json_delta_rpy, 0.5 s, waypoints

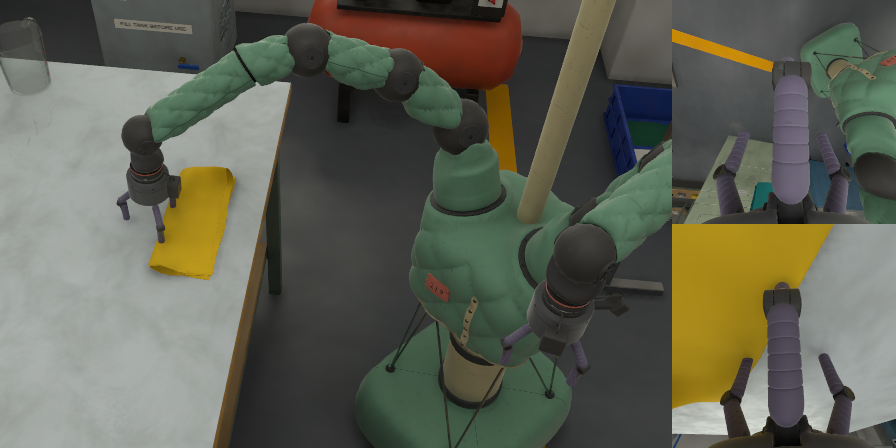R 604 -491 826, 3 -4 -100, 97 25 2, 102. L 369 302 1046, 0 0 -100, 0 -100 0, 102. Camera 1048 569 2027, -46 -50 -73, -77 64 4

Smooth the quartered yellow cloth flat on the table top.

{"right": {"position": {"x": 4.0, "y": -3.3, "z": 21.9}, "rotation": {"roll": -0.4, "pitch": -0.5, "yaw": 0.0}, "grip": 0.99}, "left": {"position": {"x": 0.1, "y": -0.1, "z": 0.0}}}
